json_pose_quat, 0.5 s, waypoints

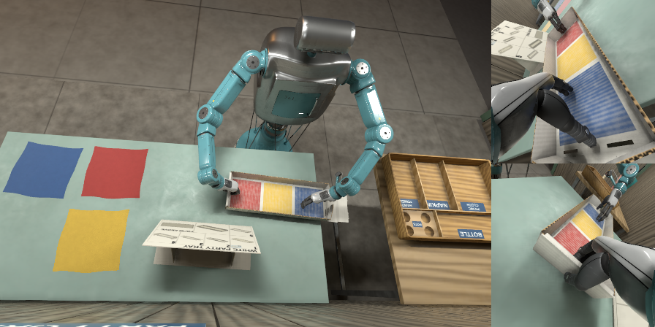R 525 -303 820, 0 -4 -100, 8 100 -4, 11, tips 15 38 122, 21 64 124, 4 64 123. L 568 126 819, 6 7 -100, -22 97 5, 96, tips 15 12 123, 21 -105 124, 4 -106 125. Base. Camera 960 -375 2076, -42 11 -90, 0 99 13
{"right": {"position": [0.525, -0.303, 0.820], "rotation": [0.001, -0.041, -0.999, 0.019], "gripper": 0.011, "thumb": [0.015, 0.038, 0.122], "index": [0.021, 0.064, 0.124], "middle": [0.004, 0.064, 0.123]}, "left": {"position": [0.568, 0.126, 0.819], "rotation": [0.032, -0.111, 0.993, 0.030], "gripper": 0.096, "thumb": [0.015, 0.012, 0.123], "index": [0.021, -0.105, 0.124], "middle": [0.004, -0.106, 0.125]}, "base": [0.000, 0.000, 0.000]}

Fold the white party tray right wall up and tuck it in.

{"right": {"position": [0.526, -0.303, 0.822], "rotation": [0.000, -0.037, -0.998, -0.053], "gripper": 0.000, "thumb": [0.020, 0.071, 0.105], "index": [0.020, 0.040, 0.115], "middle": [0.005, 0.052, 0.119]}, "left": {"position": [0.564, 0.130, 0.804], "rotation": [0.020, -0.110, 0.992, 0.059], "thumb": [0.016, 0.012, 0.123], "index": [0.022, -0.105, 0.124], "middle": [0.004, -0.103, 0.128]}}
